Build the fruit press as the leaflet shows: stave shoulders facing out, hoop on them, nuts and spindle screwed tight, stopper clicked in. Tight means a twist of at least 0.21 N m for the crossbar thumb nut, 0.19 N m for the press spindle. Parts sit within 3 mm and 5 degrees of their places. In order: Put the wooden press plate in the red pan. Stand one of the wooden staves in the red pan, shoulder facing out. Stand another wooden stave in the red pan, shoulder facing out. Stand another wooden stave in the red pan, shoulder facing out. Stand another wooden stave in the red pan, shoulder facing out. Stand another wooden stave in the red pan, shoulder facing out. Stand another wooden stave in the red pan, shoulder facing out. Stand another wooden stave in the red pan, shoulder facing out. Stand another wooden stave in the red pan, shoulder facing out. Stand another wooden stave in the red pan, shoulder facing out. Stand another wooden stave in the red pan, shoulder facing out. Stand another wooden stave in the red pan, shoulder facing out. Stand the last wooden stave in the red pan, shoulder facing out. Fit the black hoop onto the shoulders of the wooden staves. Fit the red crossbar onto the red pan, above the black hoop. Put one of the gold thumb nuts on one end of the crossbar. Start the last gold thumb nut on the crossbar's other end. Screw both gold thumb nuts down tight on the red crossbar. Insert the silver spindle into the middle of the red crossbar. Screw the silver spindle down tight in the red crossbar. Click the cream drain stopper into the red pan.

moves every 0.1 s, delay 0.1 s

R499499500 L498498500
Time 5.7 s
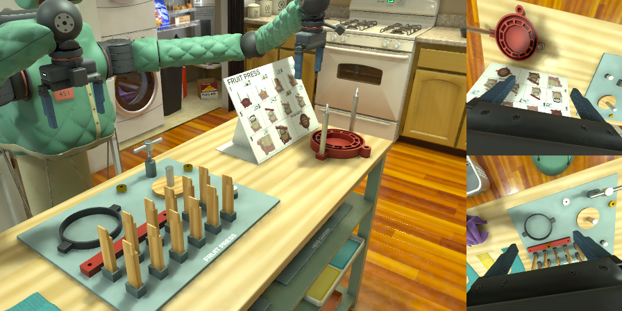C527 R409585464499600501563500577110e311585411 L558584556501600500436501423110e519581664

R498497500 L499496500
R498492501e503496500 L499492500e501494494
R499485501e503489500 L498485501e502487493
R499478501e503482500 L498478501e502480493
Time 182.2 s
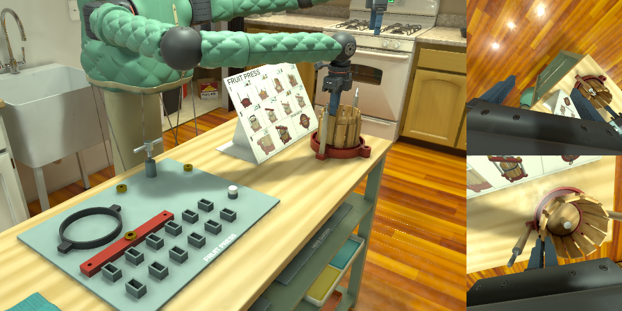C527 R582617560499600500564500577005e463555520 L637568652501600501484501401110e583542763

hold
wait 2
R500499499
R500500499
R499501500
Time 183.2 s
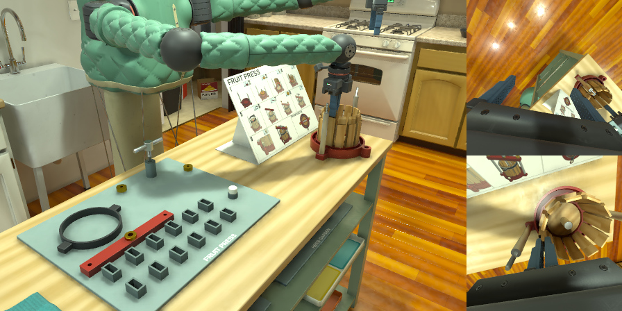C527 R582619560499600501564500577005e463556520 L637567652501600501484501401110e583542763

R498504500
R499504500
R499504500
R499504500
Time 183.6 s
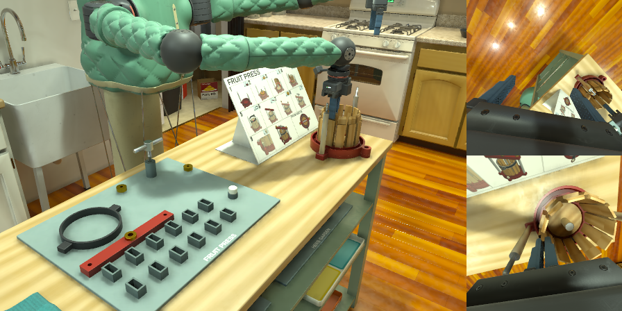C527 R582622560499600501564500577005e463557520 L637568652501600501484501401110e583542763

R498504500
R498504500
R498503500
hold
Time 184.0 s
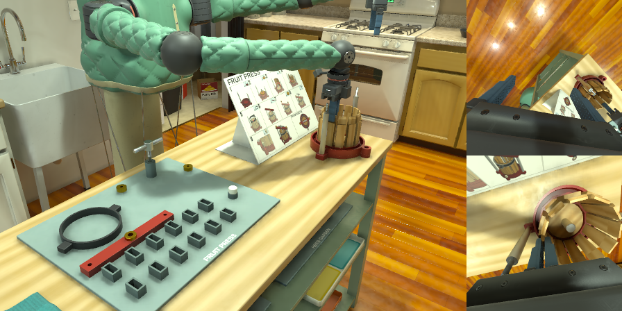C527 R582624560499600500564500577005e463558520 L637568652501600501484501401110e583542763

R499500500
hold
hold
R498499500
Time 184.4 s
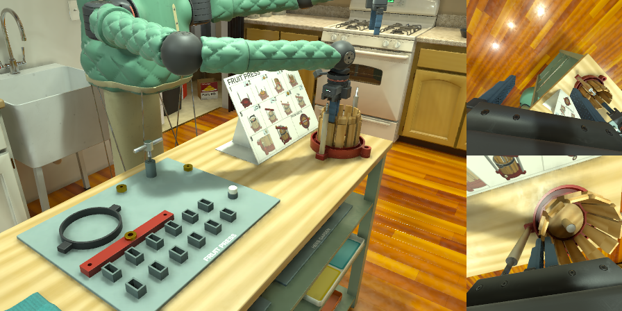C527 R582624560499600500564500577005e463558520 L637568652501600501484501401110e583542763

hold
hold
hold
R499499500500500500537
hold
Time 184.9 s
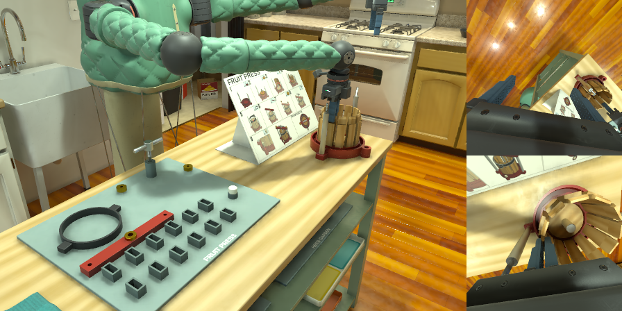C527 R582624560499600500564500577005e463558520 L637568652501600501484501401110e583542763

hold
hold
hold
R498497500
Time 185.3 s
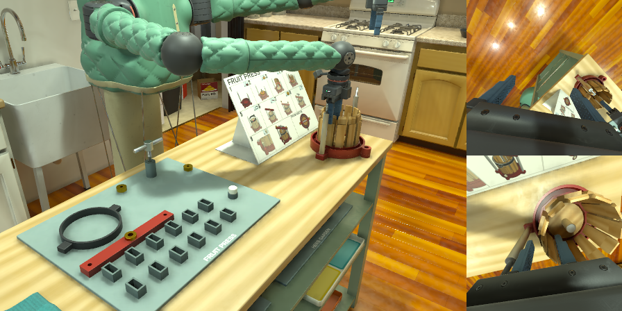C527 R582624560499600500564500577042e463558520 L637568652501600501484501401110e583542763

R498495500
R499485500
R499473501
R499455501
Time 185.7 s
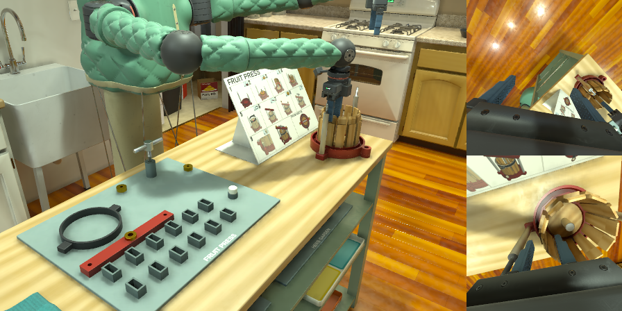C527 R582619560499600500564500577042e463556520 L637568652501600501484501401110e583542763

R498442500
R497434499
R493438497500501500500
R478450485500505500500
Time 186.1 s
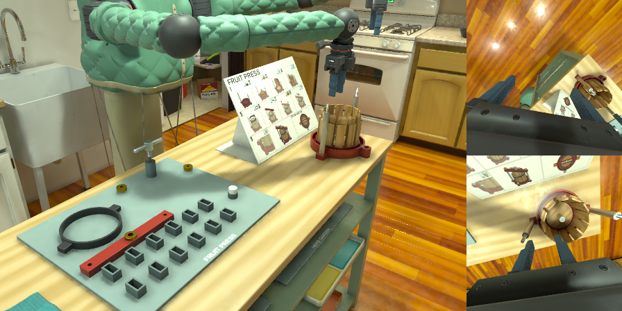C527 R582595560499600500564500577042e462544519 L637567652501600500484501401110e583542763

R461465472500508500500
R448485463500510500500
R444497460500511501500
R445507461500511501500e454508475
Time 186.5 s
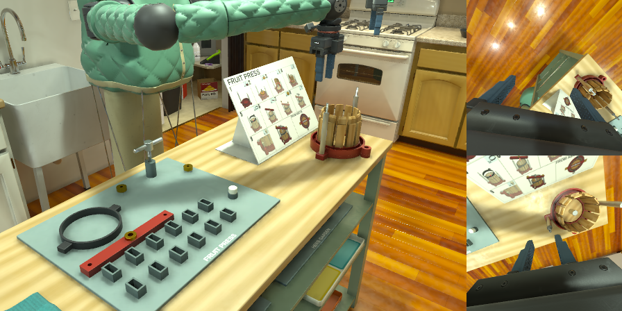C527 R563586547499600500574500568042e444540508 L637567652501600501484501401110e583542763

R447511462500512500500e453508477
R446513462500512500500e452509479
R446512463501511501500
R445513462501511501500
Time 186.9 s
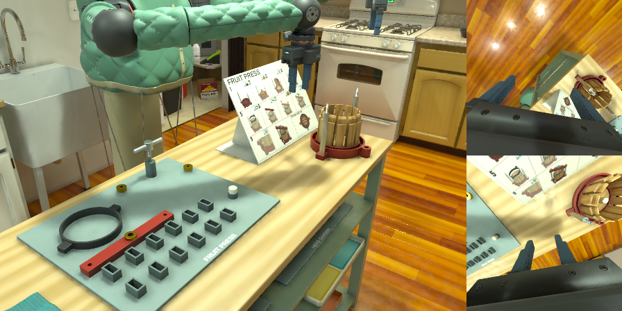C527 R542591531499600500584500555042e421543498 L637568652501600500484501401110e583542763

R446513462500511500500
R446513461500511500500
R447512462500511500500e450510491
R447513462500511500500e453507494
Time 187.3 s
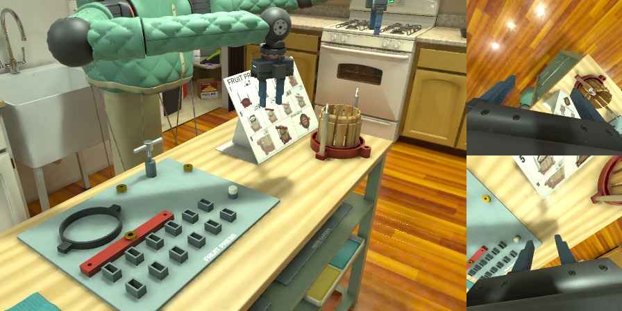C527 R521597515500600500591500541042e397547492 L637567652501600501484501401110e583542763

R447513462500511500500
R446513462500511501500
R447513462500511501500
R445513461500511500500
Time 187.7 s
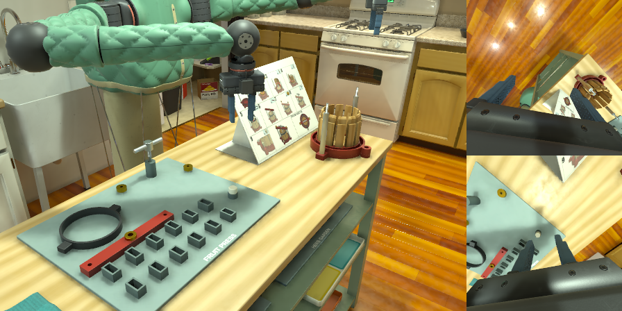C527 R499603499499600500597501526042e374550491 L637567652501600500484501401110e583542763

R446513463500511500500e456507504
R445513462500511500500e455503506
R447513463500511500500
R447513463500511500500
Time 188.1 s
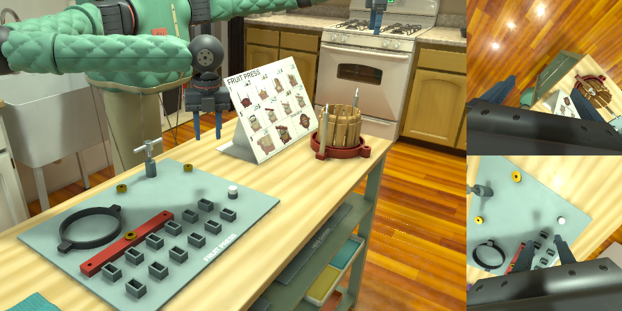C527 R478608484500600501599500510042e352551493 L637567652501600501484501401110e583542763

R448513463500511500500
R447513462500511500500
R447512463500511500500
R447512464500511500500
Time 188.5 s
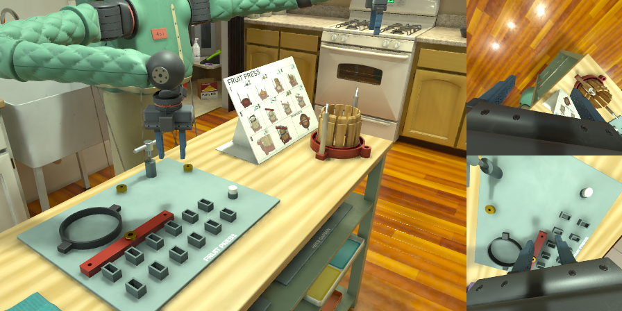C527 R456615468500600501600500494042e334554498 L637567652501600501484501401110e583542763

R448510464500511500500e473500510
R448511463499511500500
R449511463499510500500
R448514464500510501500
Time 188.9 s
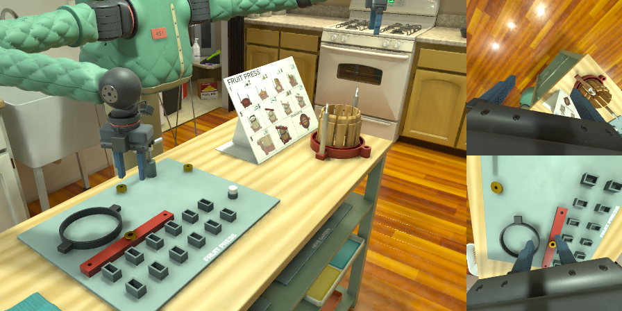C527 R435620452501600501598500479042e320554504 L637567652501600501484501401110e583542763

R448516464500511501500
R450519465499511500500
R451523467499510500500
R456530470499509500500
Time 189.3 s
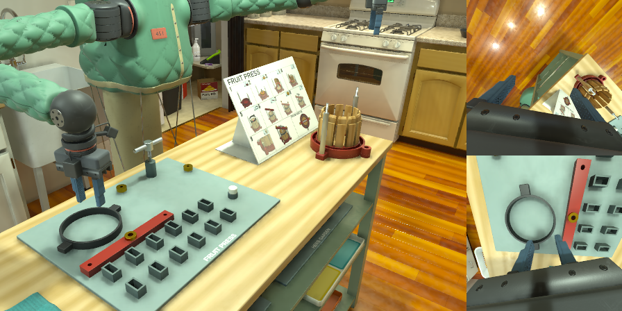C527 R414629437500600501593500464042e312556508 L637567651501600501484501401110e583542763

R466535477500507500500
R478533486500505500500
R490525494
R497512500
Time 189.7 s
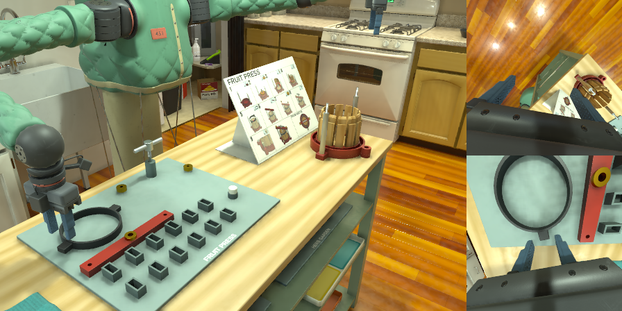C527 R404643429501600502590500457042e311557509 L637567651501600501484501401110e583542763

R500502501
R500498502
hold
hold
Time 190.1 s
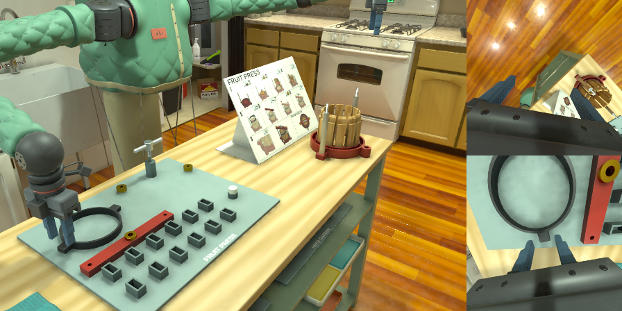C527 R404644429501600501590500457042e311558509 L637567652501600501484501401110e583542763

hold
R501498502
hold
hold
hold
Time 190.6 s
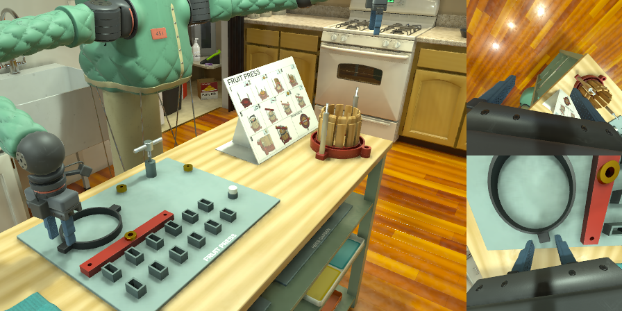C527 R404644429501600501591500457042e311558509 L637567651501600501484501401110e583542763

R500506502
R501514502
R501516502
R500513501e511501493
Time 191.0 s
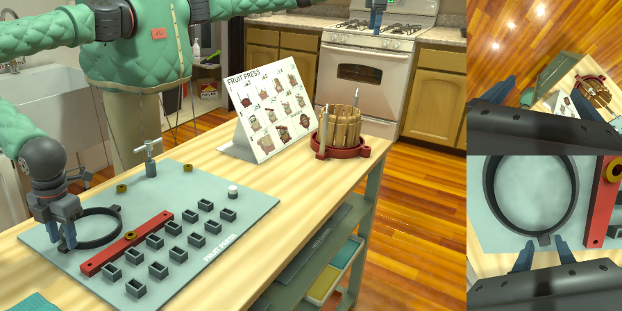C527 R405649430501600501591500458042e312559508 L637567652501600501484501401110e583542763

R499507501
R500500501
hold
hold
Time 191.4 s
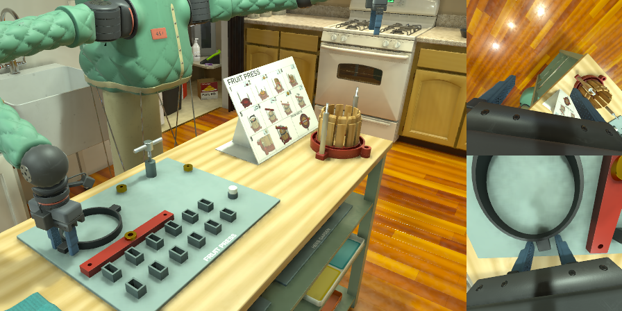C527 R405651430501600501591500457042e313558508 L637567652501600501484501401110e583542763

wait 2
R500498501500500500460
R500498501499500500460
R500498502499500500460
R499498502
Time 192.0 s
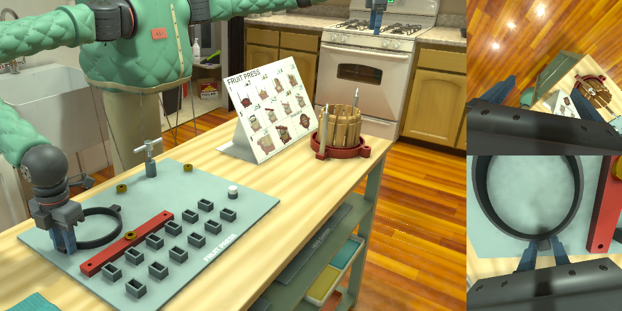C527 R405651430501600501591500458023e313558508 L637567651501600501484501401110e583542763

hold
hold
R501491502500500500500
R502478504
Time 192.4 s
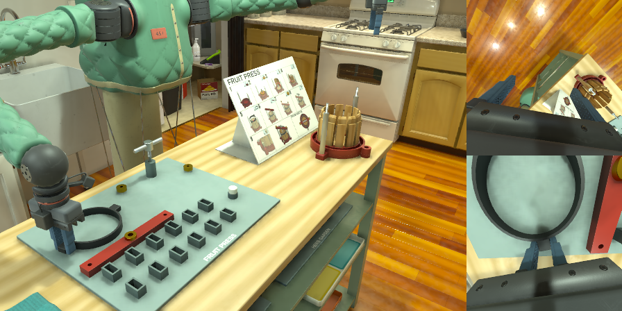C527 R405650430500600501590500457023e312558508 L637567652501600501484501401110e583542763

R510466511500503500500
R522458522500507500500
R535458532501510500500
R542465537501512500500
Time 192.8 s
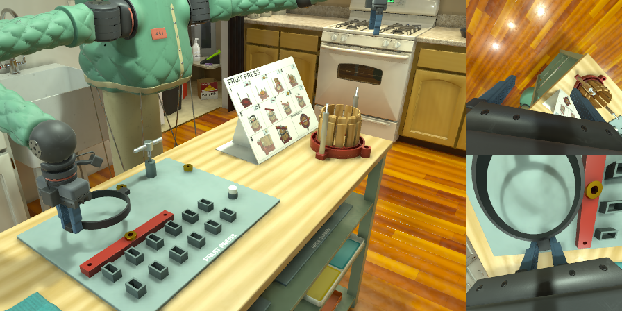C527 R413636438500600500586500450023e311556509 L637567652501600501484501401110e583542763

R547472541501513500500
R548478543501514500500
R547481544501515499500e525498486
R548483545500515499500e529497485
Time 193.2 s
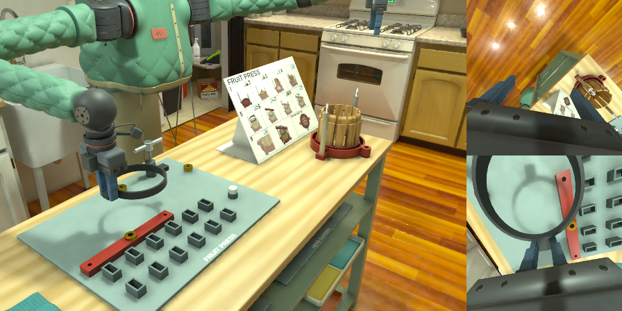C527 R432627454500600501575500433023e317556505 L637567651501600501484501401110e584542763

R548482545500514499500
R549483546501514500500
R548483545501514500500
R549484546501514500500
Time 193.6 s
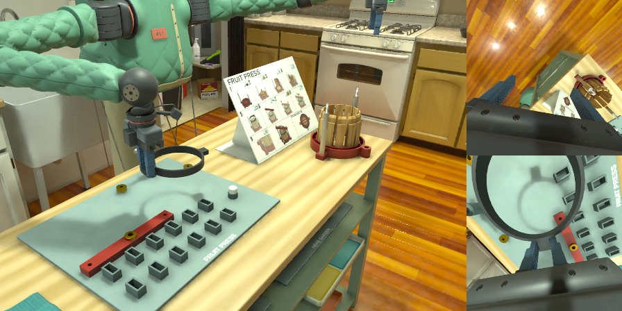C527 R453620473500600500559500419023e329555500 L637567652501600501484501401110e583542763

R549483546500514499500e544497484
R548483545500514499500e545496485
R548482545500515499500e550495485
R548483546501515499500e553497487
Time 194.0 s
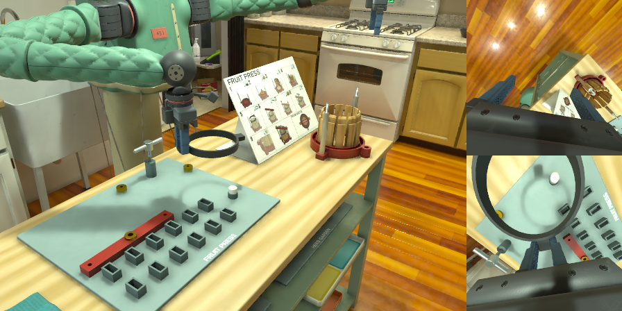C527 R473614492500600500541499409023e346553495 L637567652501600501484501401110e583542763

R547484544501514499500e555496489
R547484544500514499500
R547483543500514499500
R548483544501514499500
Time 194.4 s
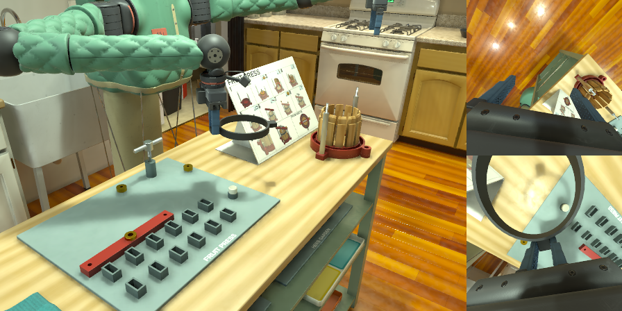C527 R493608509501600499521499402023e366551491 L637568652501600501484501401110e583542763

R548484545501514500500
R546484543500514500500e562493500
R546484543500514499500e562492503
R547483543500514499500e564494506
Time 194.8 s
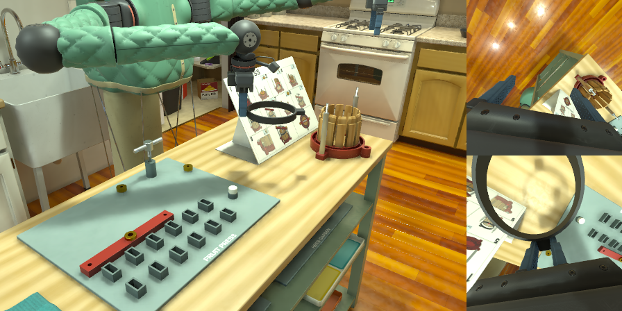C527 R514602528500600500500500400023e391548491 L637568652501600501484501401110e583542763

R546484543500514499500e563494509
R547484543500515499500
R546483542500514499500
R547482543500514499500
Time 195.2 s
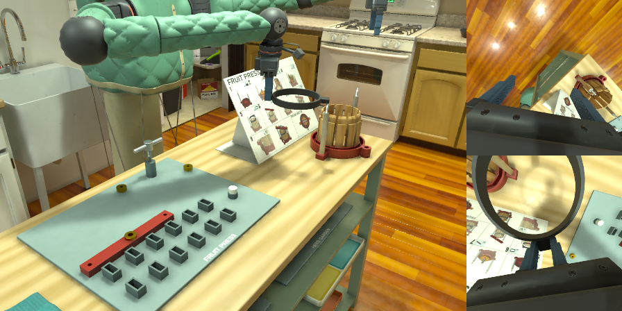C527 R534596545500600500479500402023e416544496 L637568652501600501484501401110e583543763

R546483543500514499500
R548483545500515498500e563493525
R547484544500514498500e561492528
R548486545500514499500e562493532
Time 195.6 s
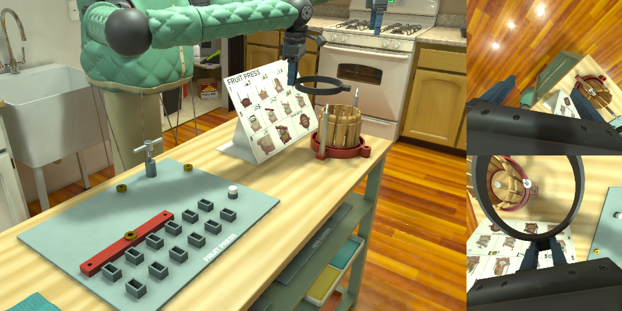C527 R554590564500600500458500409023e440540506 L637567652501600501484501401110e583542763

R546492543500514499500e559498534
R546496543499515499500e558500537
R542509539499513499500e552506536
R533529531500510499500
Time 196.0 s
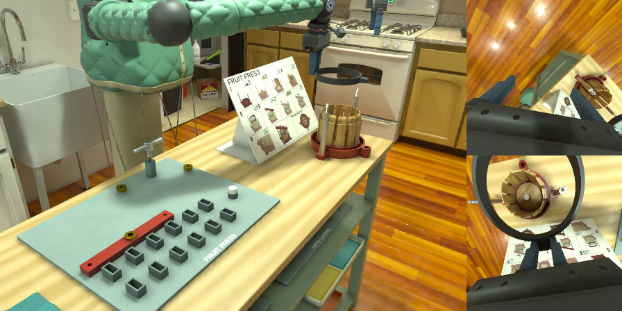C527 R573589581500600499441499419023e461538519 L637568652501600501484501401110e583542763

R521547520500507498500
R507556508
R499550500
R496538498
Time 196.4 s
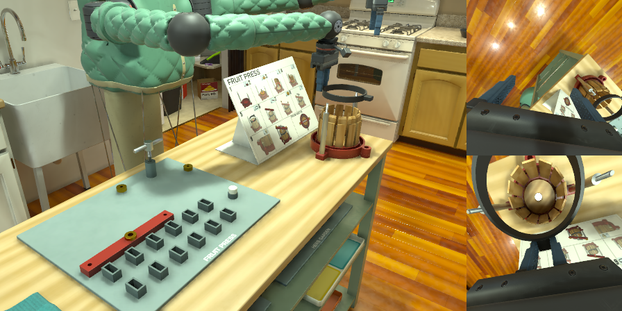C527 R579610587501600499436500423023e467549523 L637568652501600501484501401110e583542763

R497522500
R499508501
hold
hold
